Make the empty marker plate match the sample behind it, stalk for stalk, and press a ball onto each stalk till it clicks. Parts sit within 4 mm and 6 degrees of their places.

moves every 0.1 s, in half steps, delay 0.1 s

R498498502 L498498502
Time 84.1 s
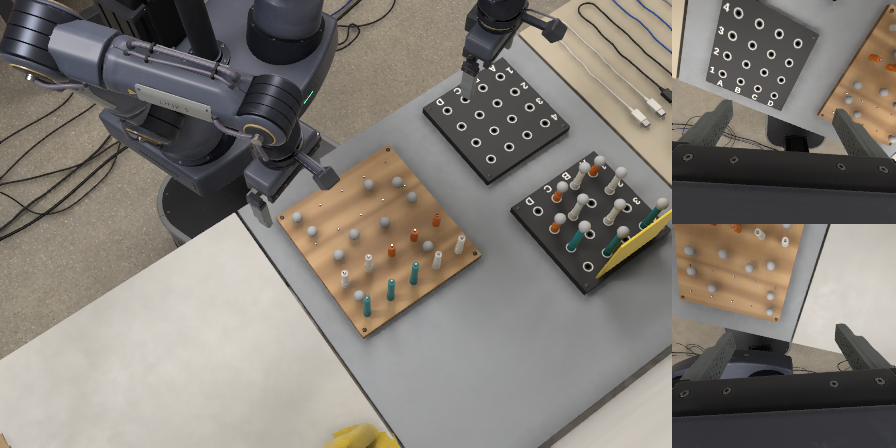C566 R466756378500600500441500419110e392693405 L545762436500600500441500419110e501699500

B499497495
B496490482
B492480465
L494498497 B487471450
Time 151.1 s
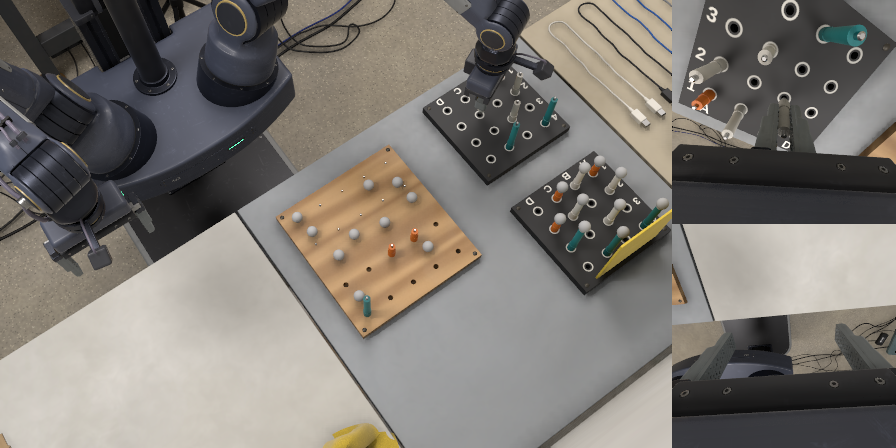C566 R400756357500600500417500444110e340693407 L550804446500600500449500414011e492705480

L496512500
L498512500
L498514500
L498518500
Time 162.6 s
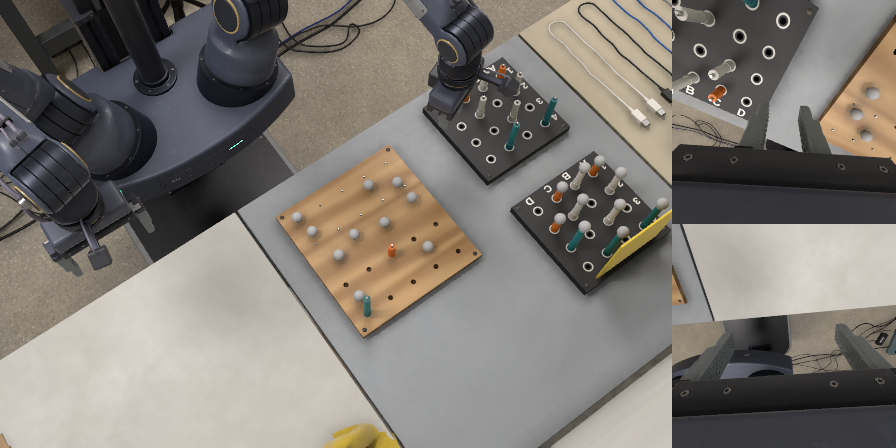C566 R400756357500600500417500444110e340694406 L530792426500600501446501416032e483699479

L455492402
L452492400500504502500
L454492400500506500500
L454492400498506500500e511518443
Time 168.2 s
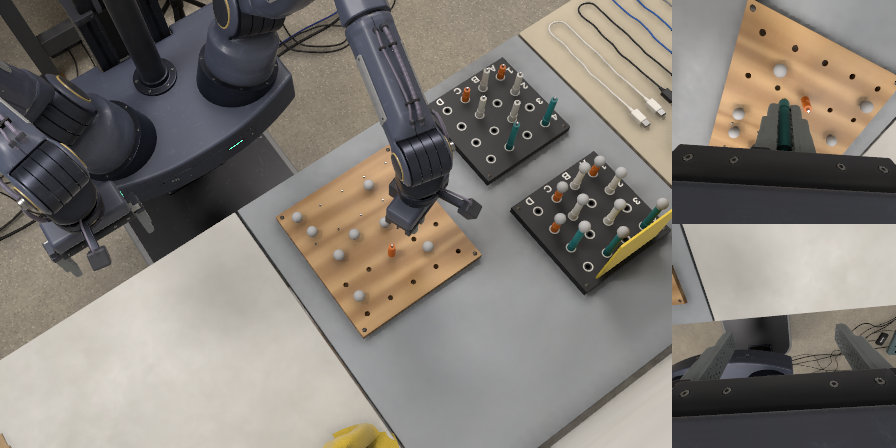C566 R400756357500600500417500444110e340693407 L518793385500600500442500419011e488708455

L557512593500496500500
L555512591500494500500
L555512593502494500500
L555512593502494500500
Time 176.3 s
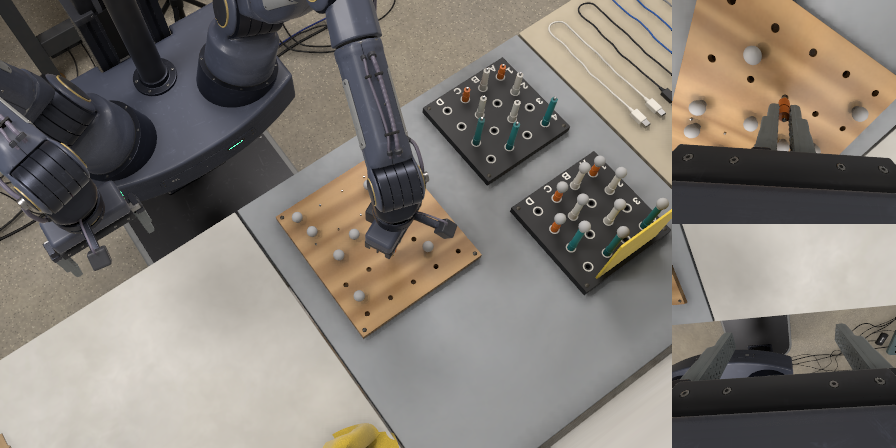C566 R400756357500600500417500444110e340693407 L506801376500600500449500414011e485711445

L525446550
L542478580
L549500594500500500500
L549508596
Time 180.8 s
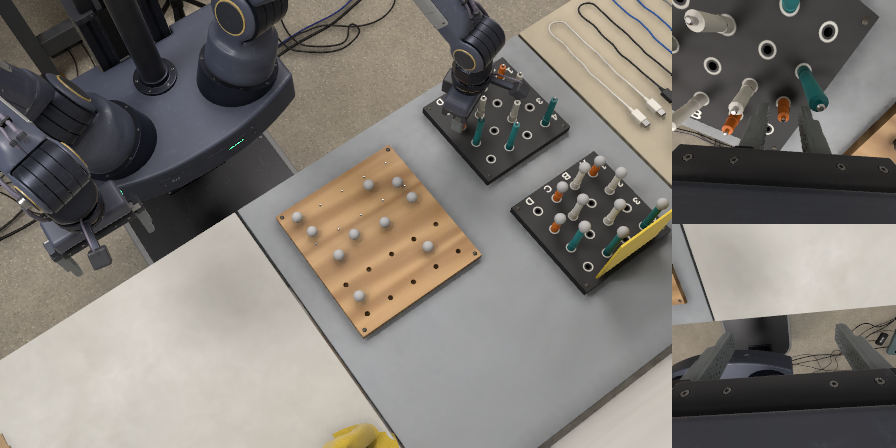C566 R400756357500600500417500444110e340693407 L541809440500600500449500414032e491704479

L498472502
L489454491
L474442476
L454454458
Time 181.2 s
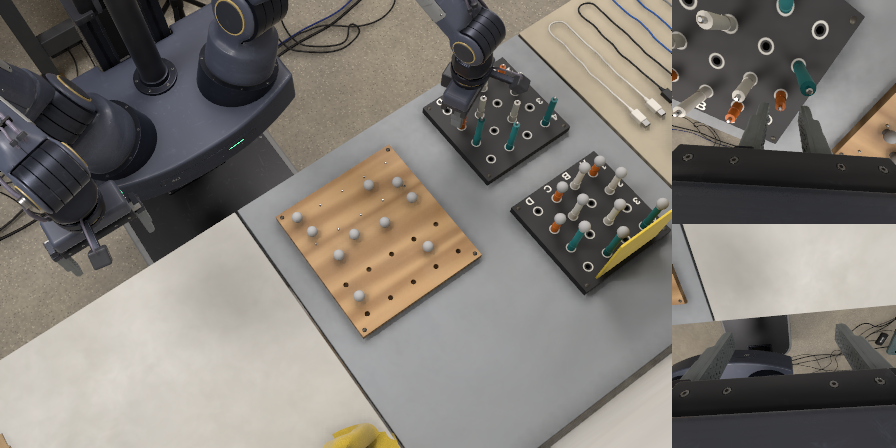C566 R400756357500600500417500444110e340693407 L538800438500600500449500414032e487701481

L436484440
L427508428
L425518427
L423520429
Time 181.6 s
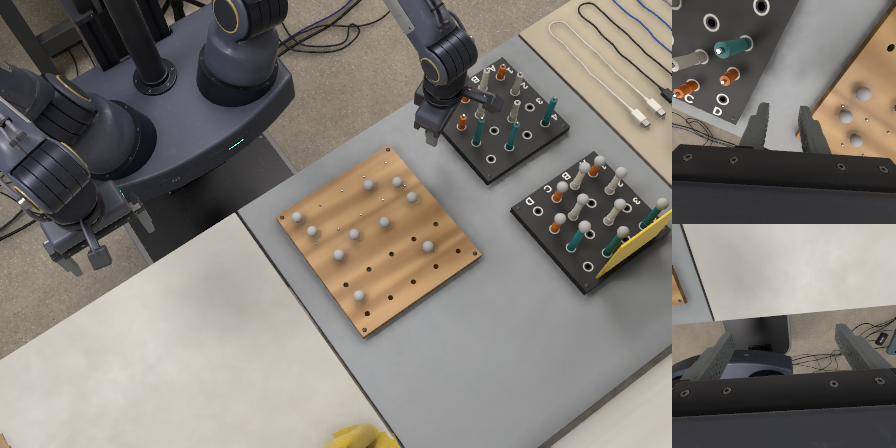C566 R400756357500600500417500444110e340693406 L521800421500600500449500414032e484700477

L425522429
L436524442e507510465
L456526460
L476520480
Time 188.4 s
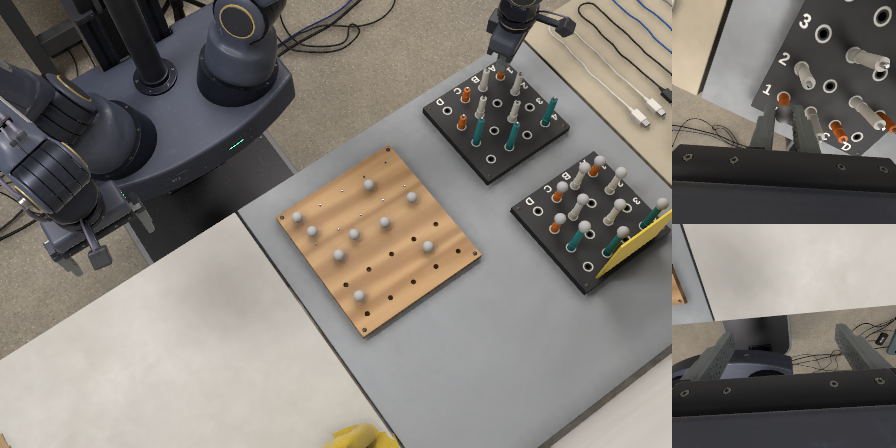C566 R400756357500600500417500444110e340694406 L562802468500600500449500414018e495707486

hold
L498504500
L498510500
L498508502
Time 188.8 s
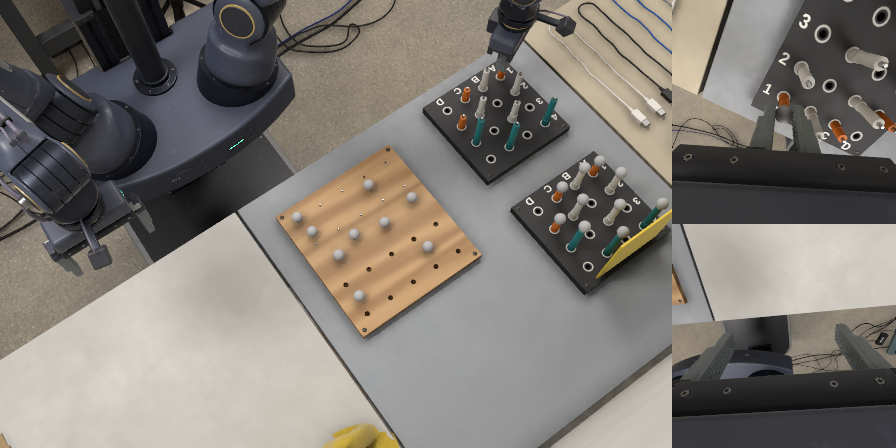C566 R400756357500600500417500444110e340694407 L562803468500600500449500414018e495707486

L498504500498500500515
L498504500500500500514
hold
hold
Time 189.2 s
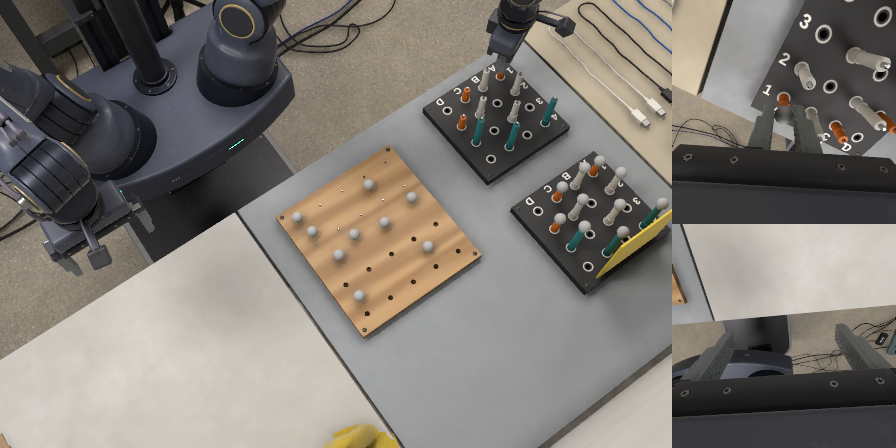C566 R400756357500600500417500444110e340694406 L562804468500600500449500414033e496708486

L498494502
L498476502
L496456498
L486436483
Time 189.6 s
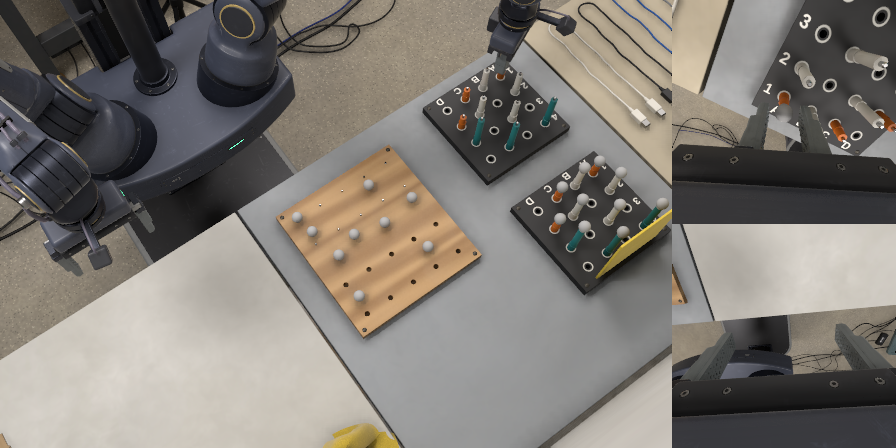C566 R400756357500600500417500444110e340694407 L561798467500600500449500414032e494706486

L472428462
L454452438
L442488419
L437510409
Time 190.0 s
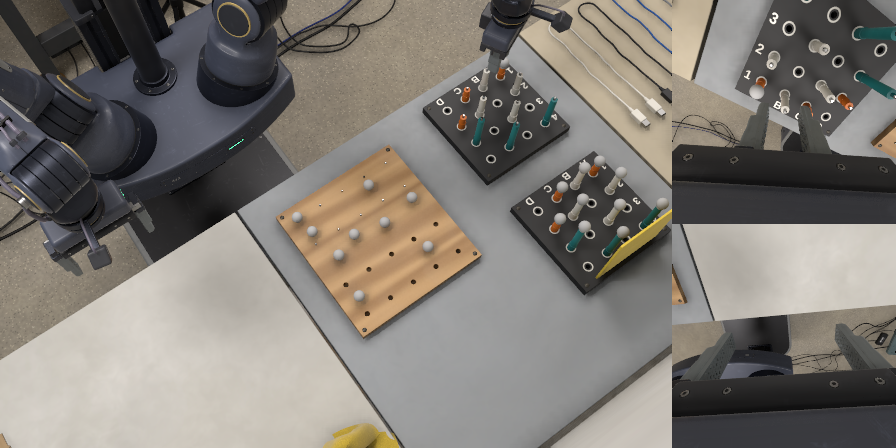C566 R400756357500600500417500444110e340694406 L551791453500600500449500414032e487702486

L435518410
L433522410
L435522410
L435520410
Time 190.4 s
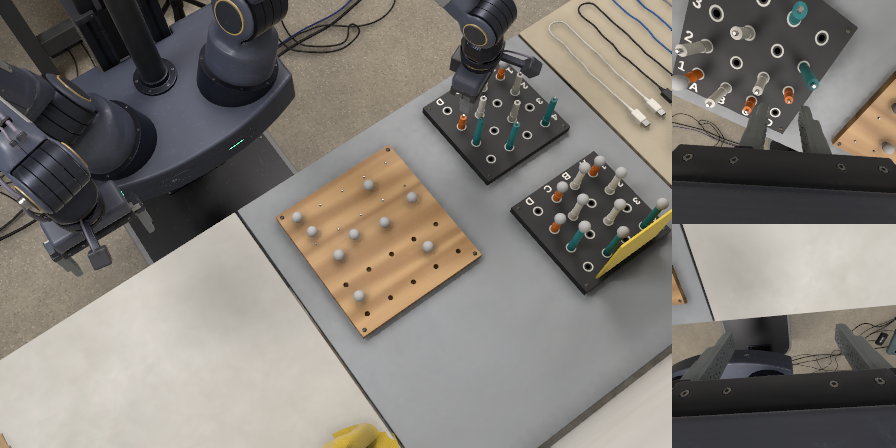C566 R400756357500600500417500444110e340694406 L539795436500600500450500414032e486701481

L435520410
L437520411
L435522412
L435524412
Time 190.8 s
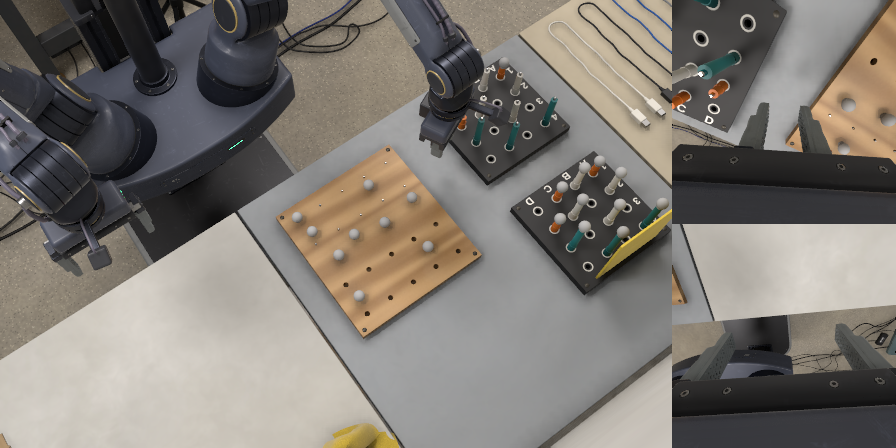C566 R400756357500600500417500444110e340694407 L525800416500600501449500414032e486702472

L442526419e509516451
L456526436498500500500
L472524460
L486516481
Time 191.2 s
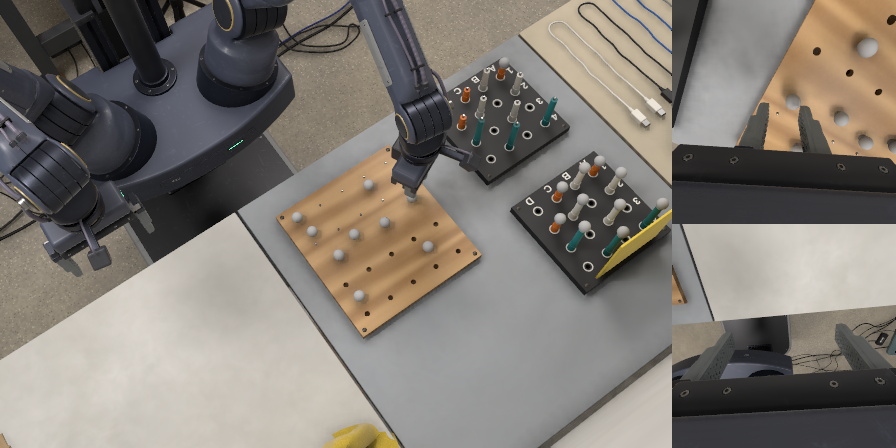C566 R400756357500600500417500444110e340693407 L515806402500600500450500414032e488705463

hold
hold
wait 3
L500498504
hold
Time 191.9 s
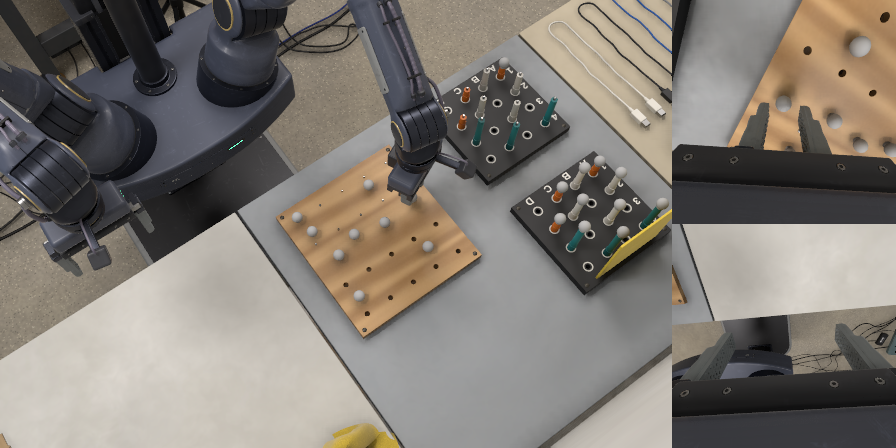C566 R400756357500600500417500444110e340693407 L515806402500600500450500414032e488705462

hold
hold
L500516500
L500532500
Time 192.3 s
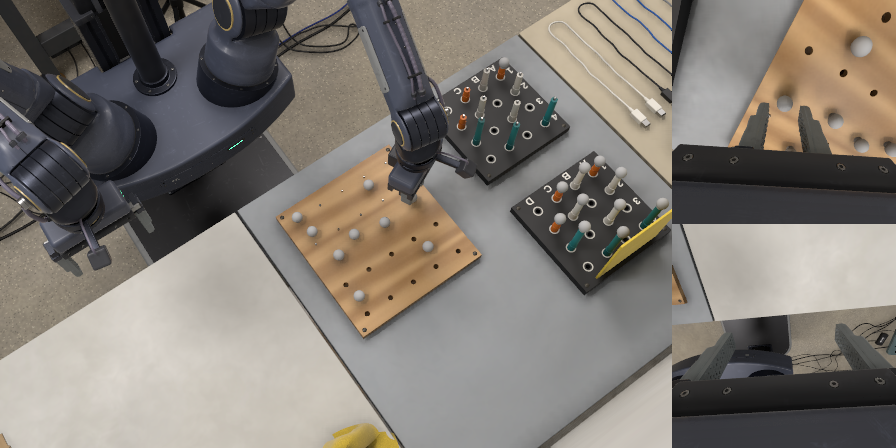C566 R400756357500600500417500444110e340693407 L515808402500600500450500414032e488706461

L498532502
L498520502
L498510502
hold
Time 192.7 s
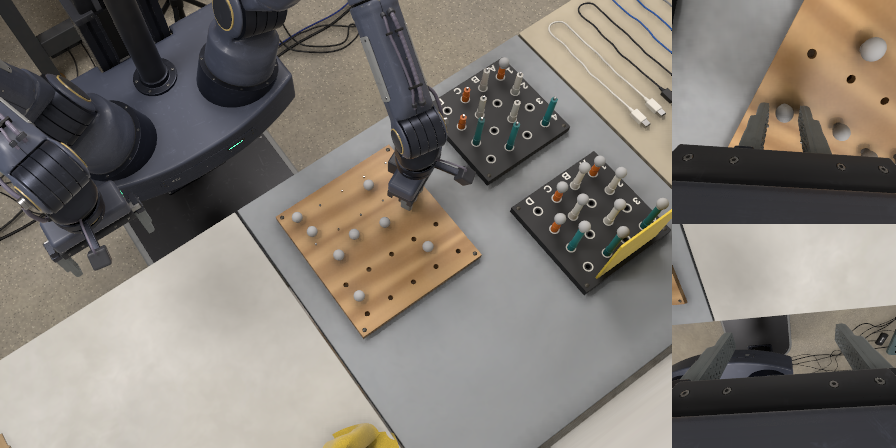C566 R400756357500600500417500444110e340693407 L515813402500600500450500414032e490707459

hold
L500498502500500500468
hold
hold
hold
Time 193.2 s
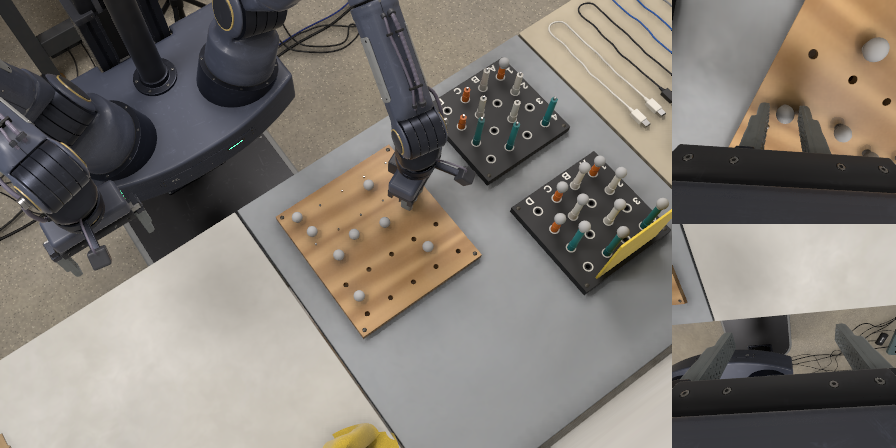C566 R400756357500600500417500444110e340693407 L516813402500600500450500414019e490707459

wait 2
L498496500
L498480502
L503460508
L515446533
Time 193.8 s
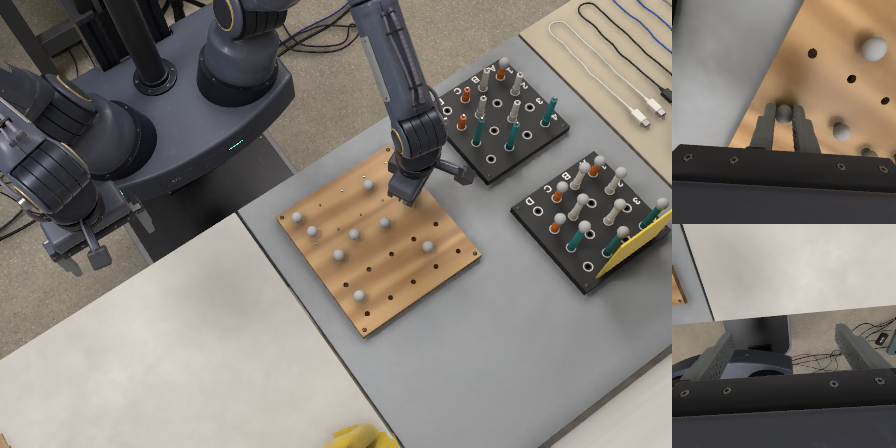C566 R400756357500600500417500444110e340693407 L516810402500600500450500414018e489706461

L530444561
L542458584
L547474596
L550484600
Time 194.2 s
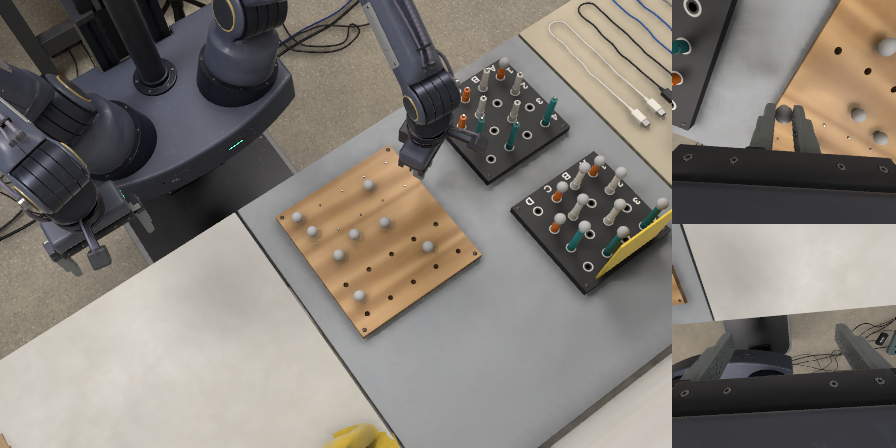C566 R400756357500600500417500444110e340693407 L523800416500600500449499414018e486701474

L550490600
L549490598
L550490600
L547494596
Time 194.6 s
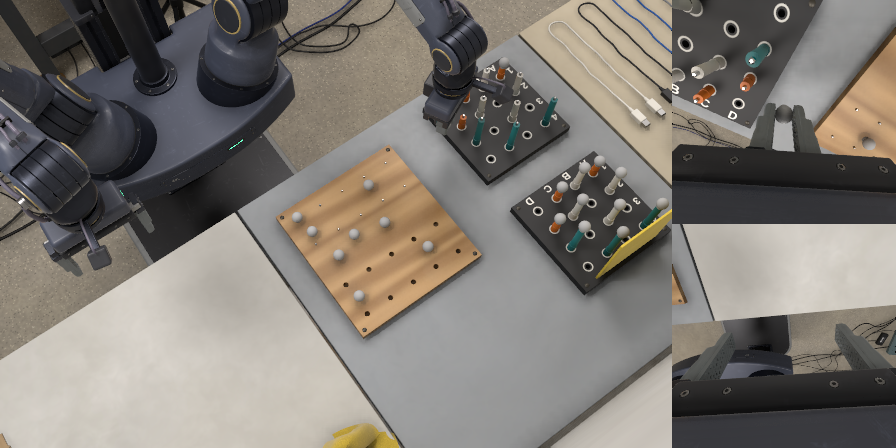C566 R400756357500600500417500444110e340693406 L534798437500600500449499414018e484700484

L545498590
L535504573
L520512546
L510510521
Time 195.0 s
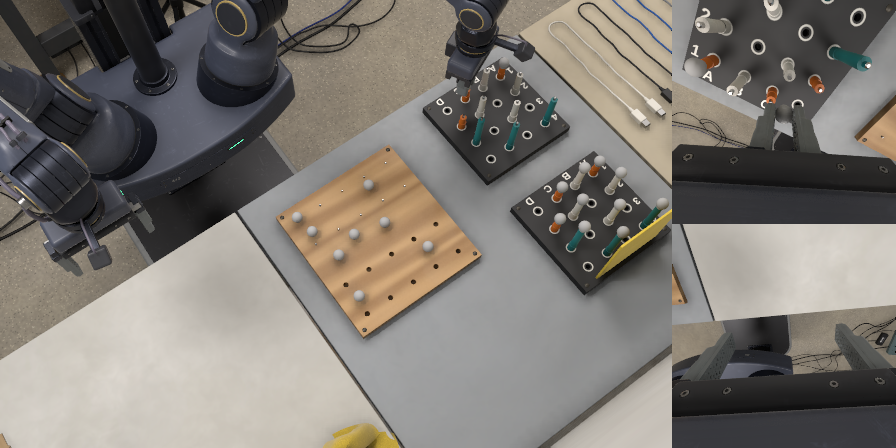C566 R400756357500600500417500444110e340693406 L543799454500600500449499414018e485700487

hold
hold
hold
hold
hold
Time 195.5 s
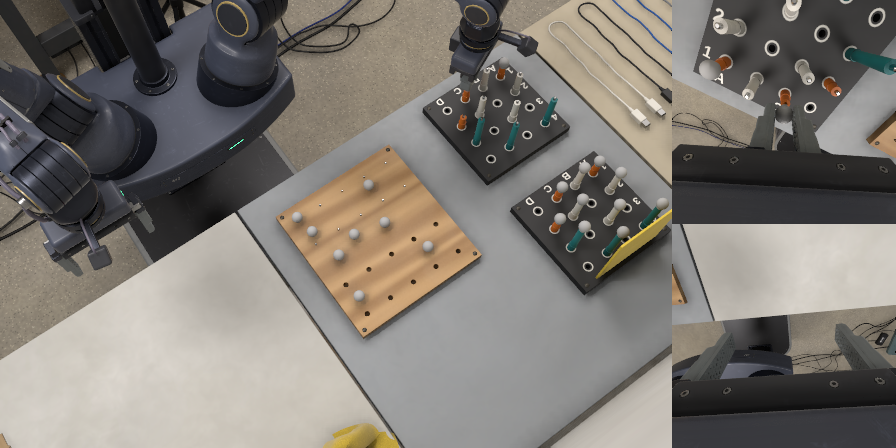C566 R400756357500600500417500444110e340693406 L544800456500600500449500414018e485700487

L496498498
hold
L498498500
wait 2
L498506500
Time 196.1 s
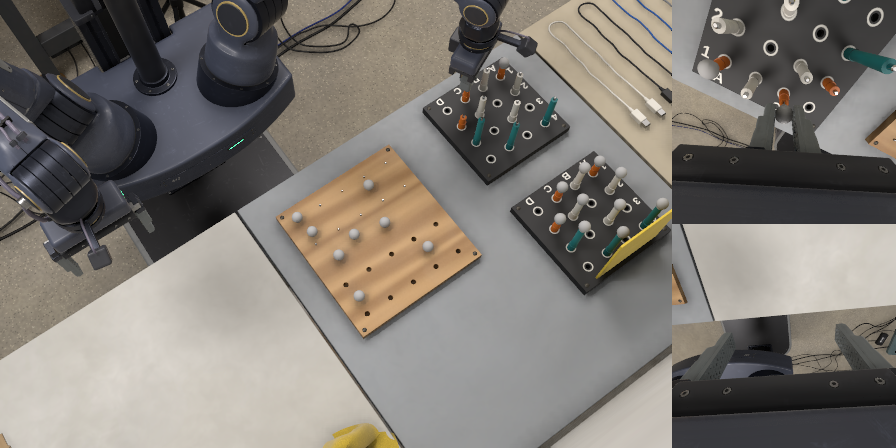C566 R400756357500600500417500444110e340693406 L544800455500600500449500414018e485700487

L498512500
L500516502
L498518502
L498514500
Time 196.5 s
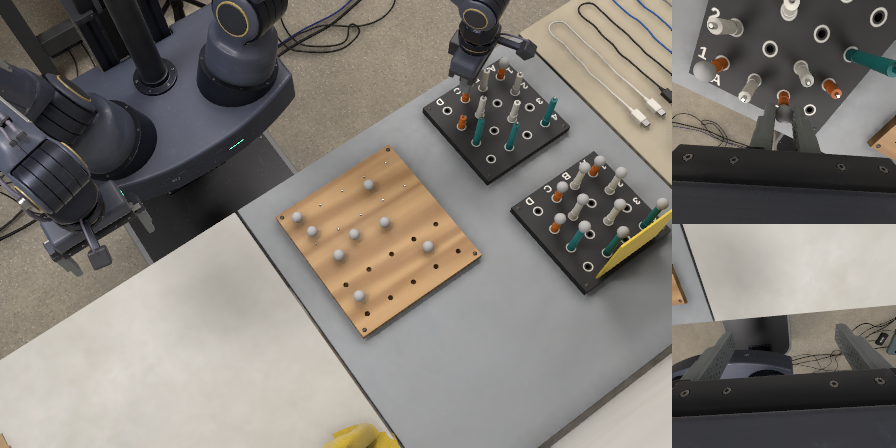C566 R400756357500600500417500444110e340693406 L544803455500600500450500414018e487701487

L498506500
L498498500
L498490500
L498488502
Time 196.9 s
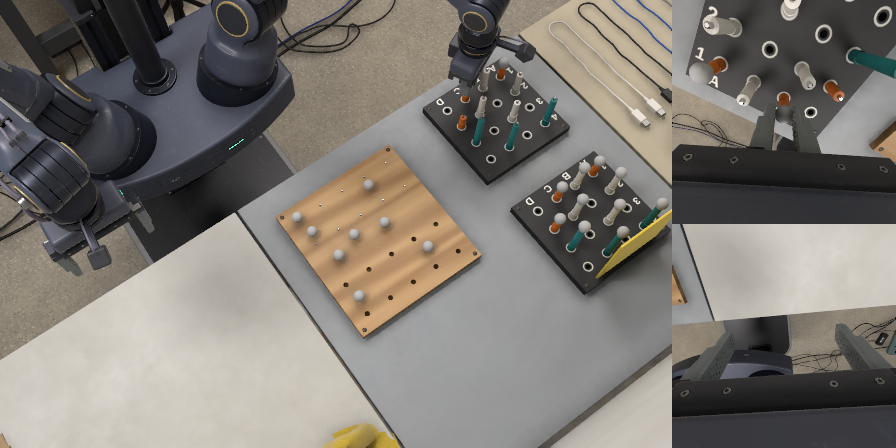C566 R400756357500600500417500444110e340694406 L544803455500600500450500414018e486701487

hold
hold
hold
L498506500
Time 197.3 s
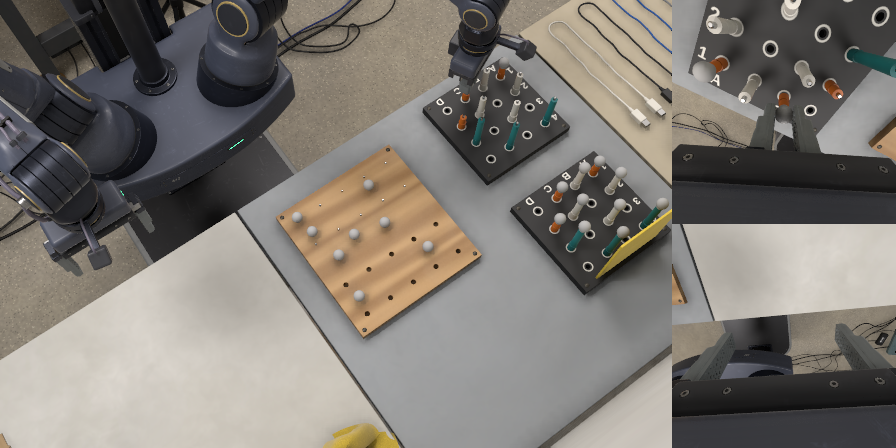C566 R400756357500600500417500444110e340693406 L544802455500600500449500414018e486701487

L498512500
hold
L498504500500500500515
L498504500500500500514
hold
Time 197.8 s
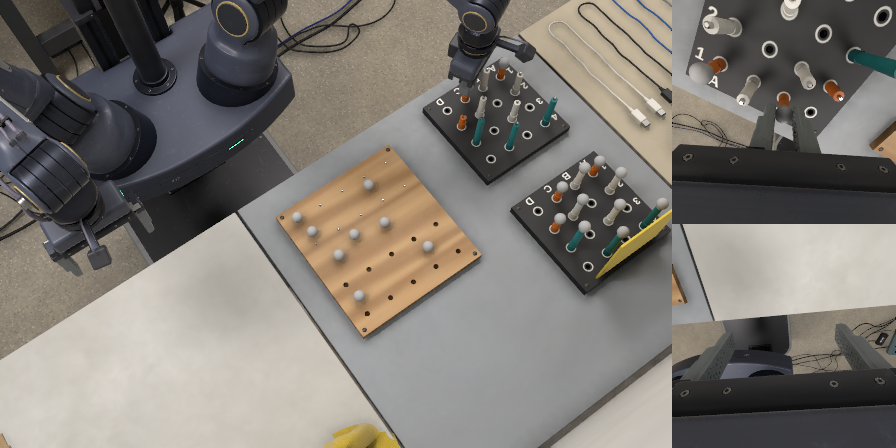C566 R400756357500600500417500444110e340693406 L544803455500600500450500414018e487701486

hold
hold
L498498502
L498492502
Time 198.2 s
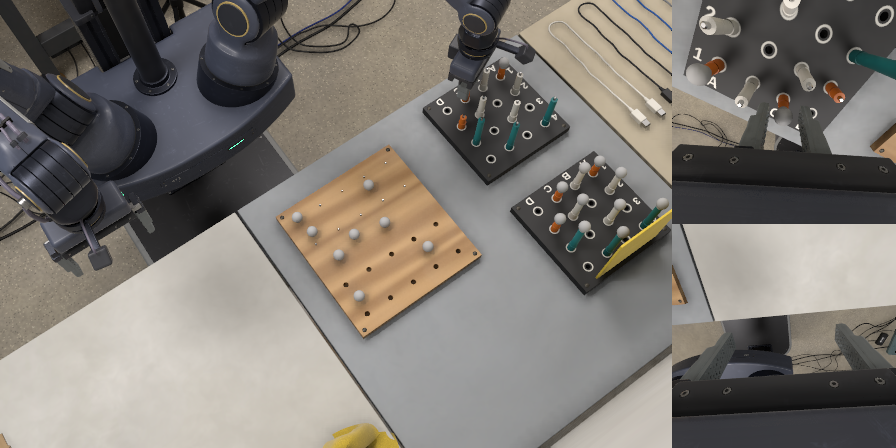C566 R400756357500600500417500444110e340694406 L544804455500600500450500414032e487701486

L498478502
L496458498
L485438485
L469430471
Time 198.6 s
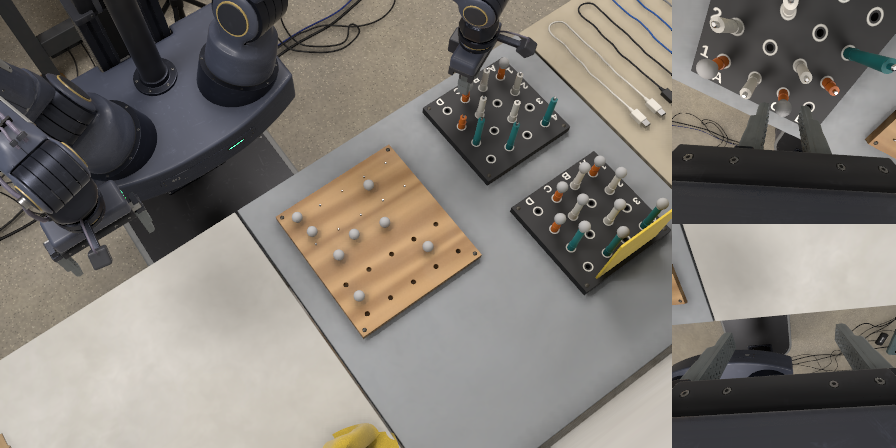C566 R400756357500600500417500444110e340693407 L542794453500600500449500414032e483699488

L447456451
L429490432
L423514425
L423522425
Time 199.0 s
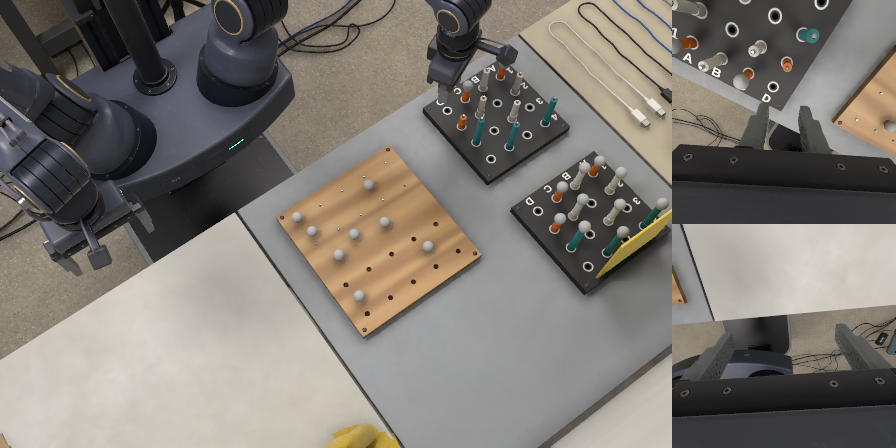C566 R400756357500600500417500444110e340693406 L529792441500600500450500414032e479697488

L421526425
L421526425
L421526425
L423526427
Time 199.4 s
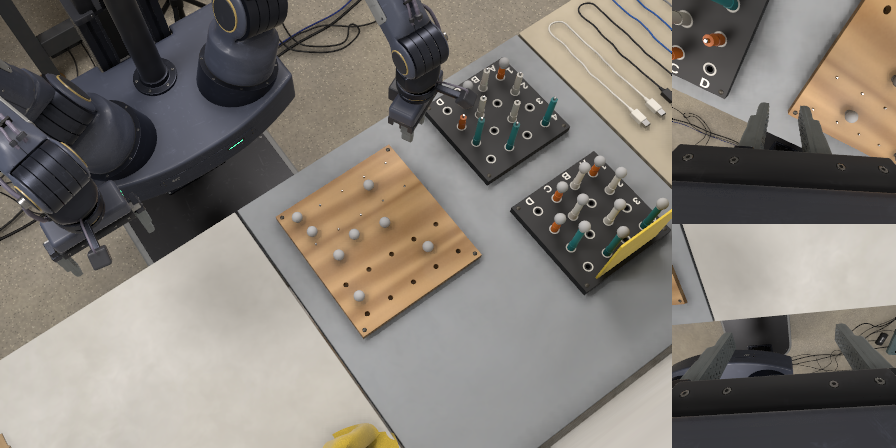C566 R400756357500600500417500444110e340693406 L510799423500600500450500414032e480697482

L425526429
L429528432
L445530449
L465528469
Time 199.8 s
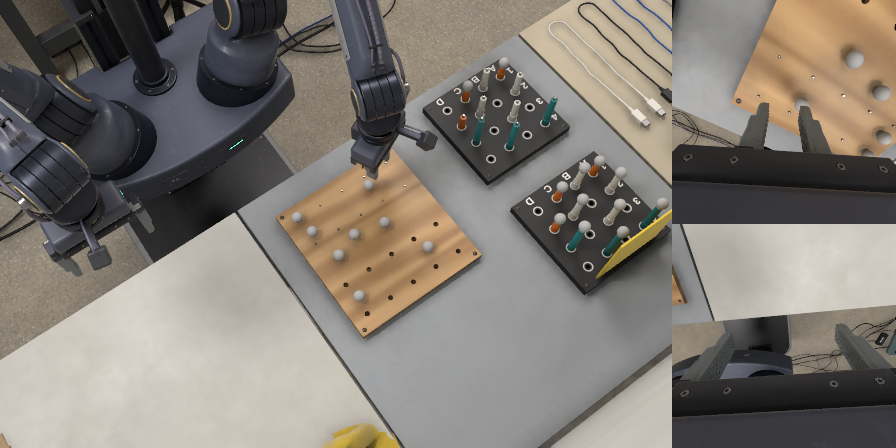C566 R400756357500600500417500444110e340693407 L497805410500600500450500414032e481699471

L483516488
hold
L500498502
hold
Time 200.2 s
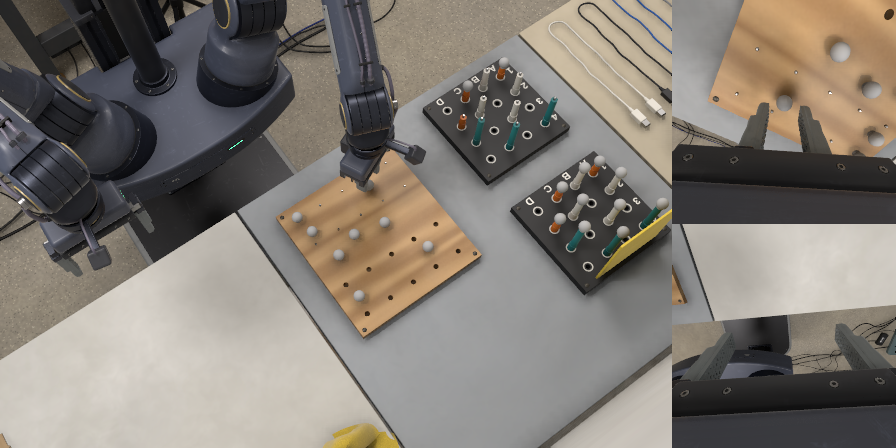C566 R400756357500600500417500444110e340693407 L496806409500600500450500414032e481699469

hold
hold
hold
L500500502
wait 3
L500516502
L500530502
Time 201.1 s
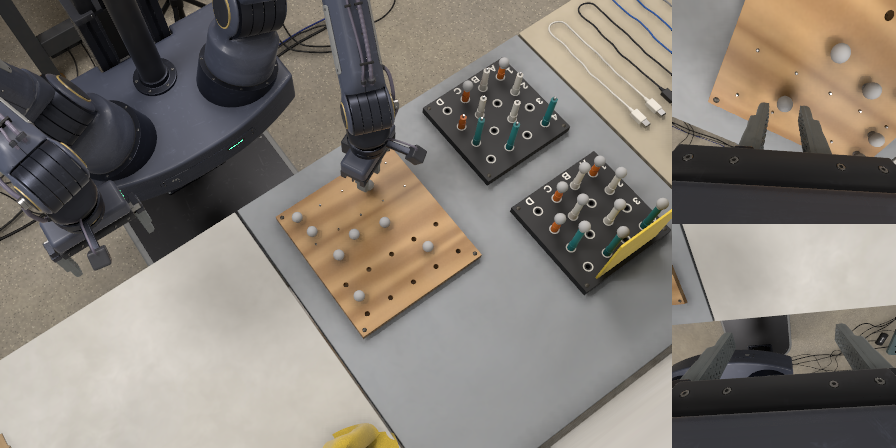C566 R400756357500600500417500444110e340693407 L496809409500600500450500414032e482700468

L498530502
L498520500
L498510500
hold
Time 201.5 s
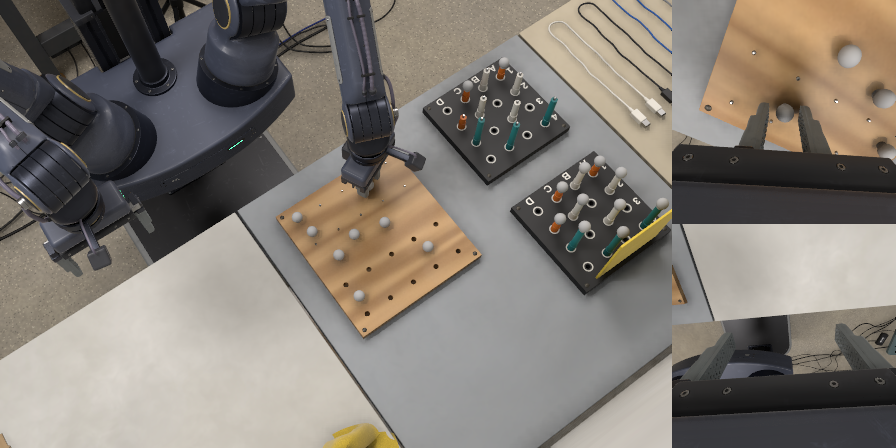C566 R400756357500600500417500444110e340693407 L496813409500600500450500414032e483701465

hold
L500498502500500500468
hold
hold
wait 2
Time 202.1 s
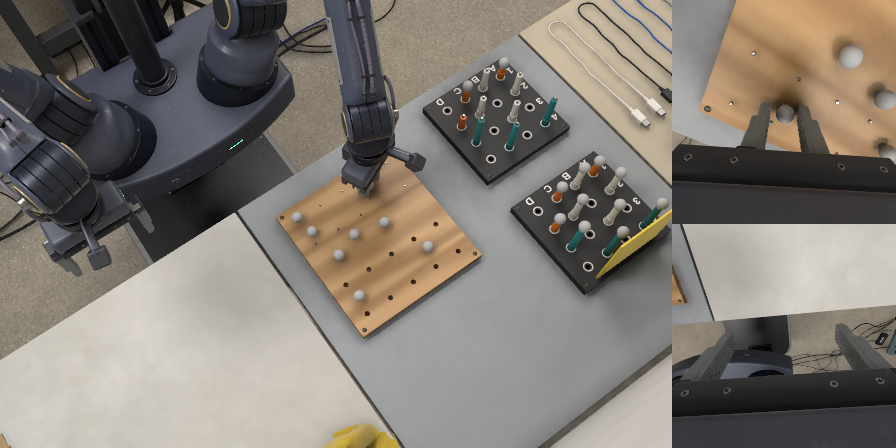C566 R400756357500600500417500444110e340693407 L496813409500600500450500414019e483701465

hold
L498496502
L500482502
L505466506
L528458521
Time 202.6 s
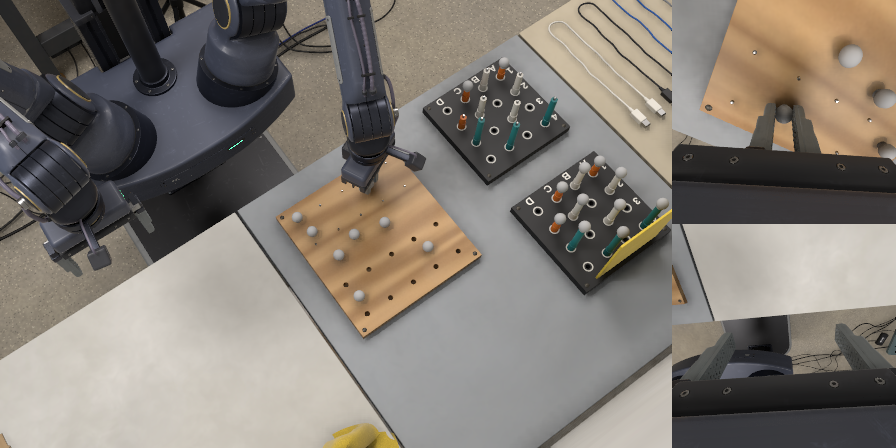C566 R400756357500600500417500444110e340693407 L496809409500600500450500414018e482700468

L554458539
L571466552
L575476555
L580482559
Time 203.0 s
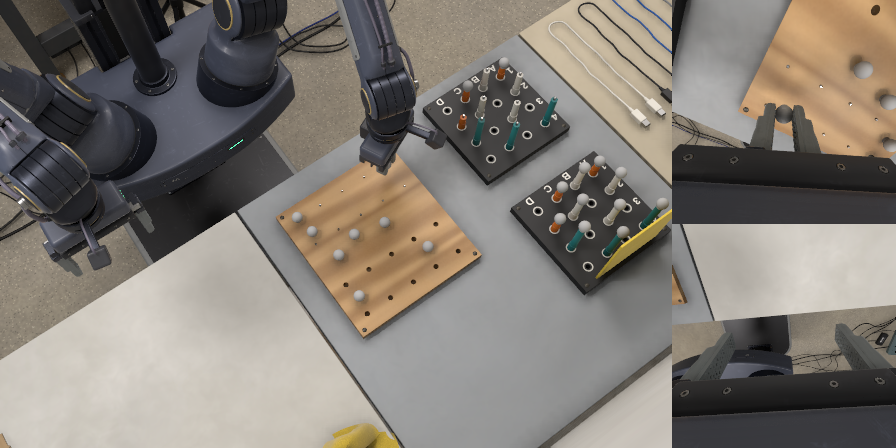C566 R400756357500600500417500444110e340693407 L508803417499600500450500414018e482699477

L580484559
L582484561
L580484559
L576488557
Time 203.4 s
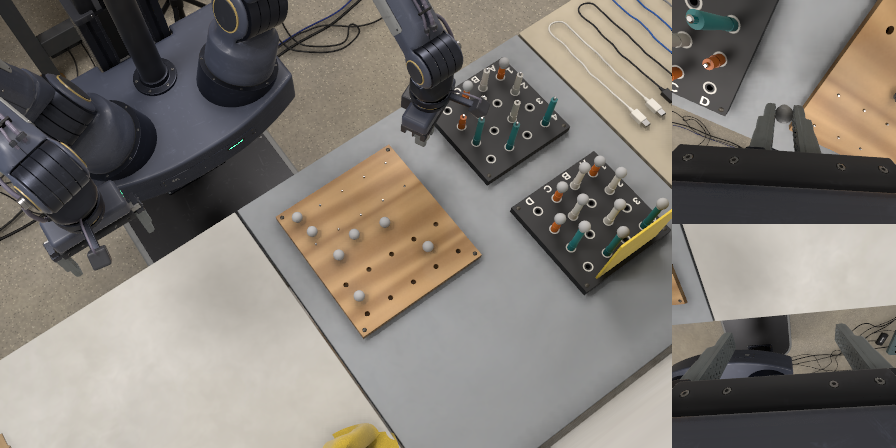C566 R400756357500600500417500444110e340693407 L526799430499600500450500414018e484699481

L573492553
L556502543
L532510525
L513508513
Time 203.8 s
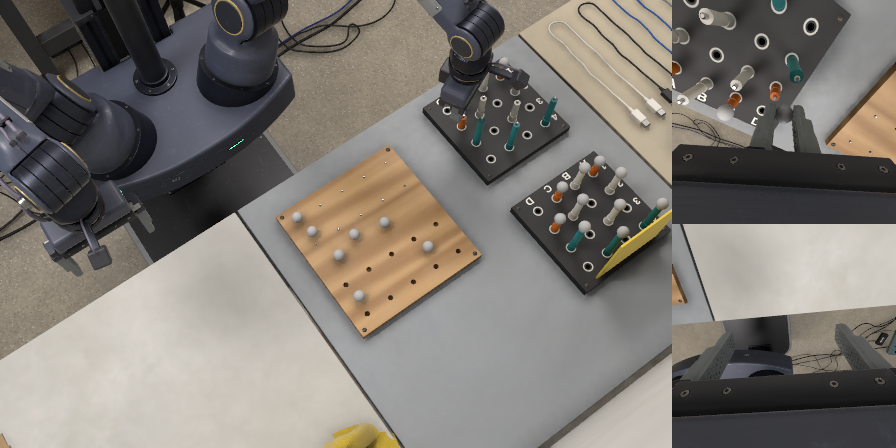C566 R400756357500600500417500444110e340693407 L540799440499600500450500414018e487701482

hold
hold
L498498500
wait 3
L498498500
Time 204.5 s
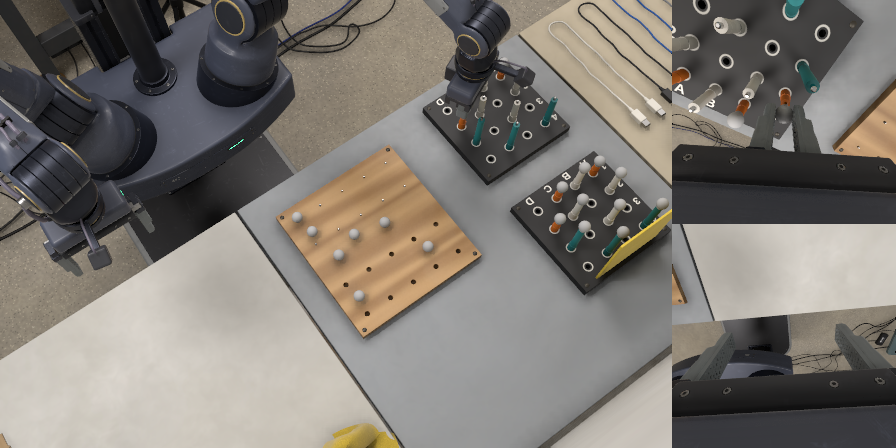C566 R400756357500600500417500444110e340693407 L541800440500600500450500414018e488702482

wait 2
L498506500e507504505
L498512498
L498516500
L496518500
